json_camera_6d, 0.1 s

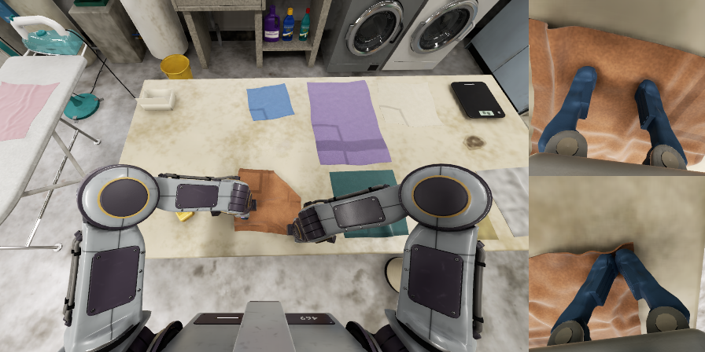R 115 195 618, 0 36 93, -1 93 -36, 0. L -71 124 643, 0 36 93, 0 -93 36, 36. Base. Head 0 69. Camera 1480, 0 -36 -93
{"right": {"position": [0.115, 0.195, 0.618], "rotation": [1.000, 0.009, -0.001, -0.008, 0.933, -0.360], "gripper": 0.000}, "left": {"position": [-0.071, 0.124, 0.643], "rotation": [-1.000, 0.000, -0.002, -0.001, -0.932, 0.363], "gripper": 0.036}, "base": [0.000, 0.000, 0.000], "head": [0.002, 1.200]}

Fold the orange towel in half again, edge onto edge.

{"right": {"position": [0.115, 0.196, 0.618], "rotation": [1.000, 0.009, -0.001, -0.008, 0.933, -0.359], "gripper": 0.000}, "left": {"position": [-0.071, 0.126, 0.647], "rotation": [-1.000, -0.001, -0.004, -0.001, -0.931, 0.365], "gripper": 0.036}, "base": [0.000, 0.000, 0.000], "head": [0.003, 1.200]}
